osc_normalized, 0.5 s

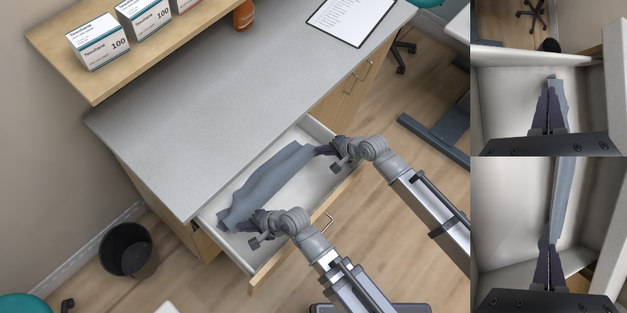R 698 284 813, 41 41 -82, 58 58 58, 2. L 439 545 813, 18 55 -82, 59 60 54, 2. Camera 130 550 1865, 46 1 -89, 0 -100 -1

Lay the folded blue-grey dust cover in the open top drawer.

[-0.129, -0.131, -0.154, -0.267, 0.266, 0.007, 1.00, -0.122, -0.126, -0.156, -0.336, 0.338, 0.005, 1.00]
